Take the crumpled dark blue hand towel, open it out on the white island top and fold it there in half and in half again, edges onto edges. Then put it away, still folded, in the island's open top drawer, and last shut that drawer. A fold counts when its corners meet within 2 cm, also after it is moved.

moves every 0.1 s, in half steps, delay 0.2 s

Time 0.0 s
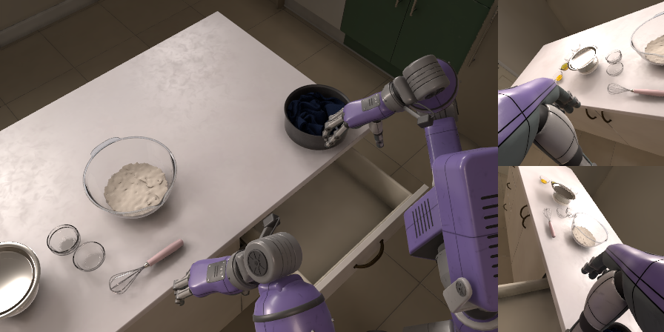C555 R564710414500600500400500506096t515488623i521606624m504606625r487607622e621719448 L487715330500600500600500495096t515512623i521394624m504394625r487393622e540698265

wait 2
Ri501500500r500489501
Ri502500500m501500500r500458494
Rm502500500r502436467
Rm502500500r503448447
Ri501500500r502476456
Rr501495477
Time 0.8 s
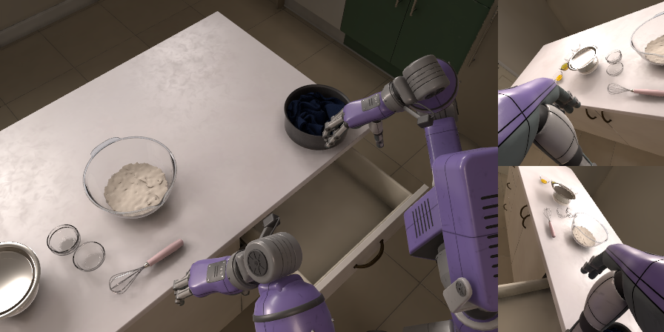C555 R564710414500600500400500506096t515488623i523605624m505606625r488565615e621719448 L487715330500600500600500495096t515512623i521394624m504394625r487393622e540698265

Rr500499493
Ri500498501r500500495
R502506515499512502500t500506501i500491501m500494500
R507516538499528504500t500511501i500486501m500488500
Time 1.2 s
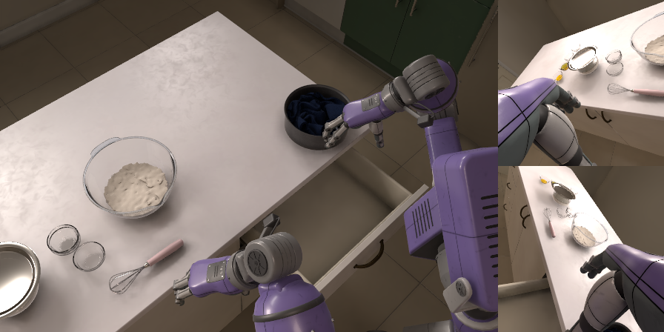C555 R564710414500600500400500506096t515488623i524605624m506606625r490539570e621719448 L487715330500600500600500495096t515512623i521394624m504394625r487393622e540698265

R510524554499540504500t500511501i500488500m500488500e544522499
R511526558500544506500t500512500i500490499m500488500e543524497
R509526557500544506500t500513500i500490500m500488500
R509526557500544506500t500512500i500495500m500489500
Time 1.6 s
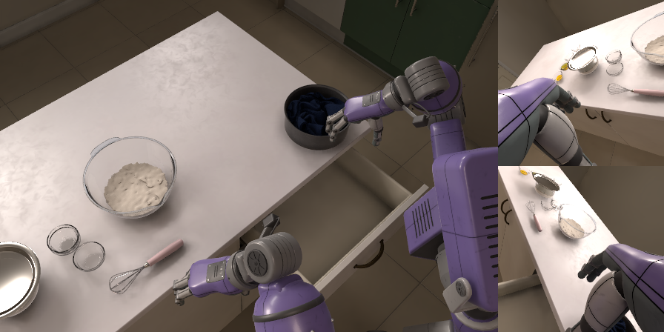C555 R565713421498600499403498522082t515497624i524592626m506596625r490540566e627721448 L487715330500600500600500495096t515512623i521394624m504394625r487393622e540698265

R509526557498544506500t500506500i500495500m500495500
R510526556498544506500t500501500i500499500m501500500
R509526557501544504500t500507500i500495500m500497500r500500498
R509526557501544504500t500501500i500499500m500498500r500500499
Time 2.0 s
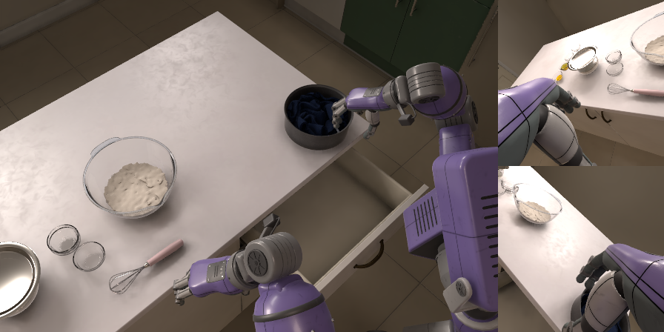C555 R567719433493600500415494552058t515510624i523584625m506584625r490540566e636726446 L487715330500600500600500495096t515512623i521394624m504394625r487393622e540698265

R509526557501544504500t500506500i500496500m500496500
R511526558500544506500t500498500i500501500m500499500r500500501
R511526558500544506500
R510526556500544506500m500501500e521498492
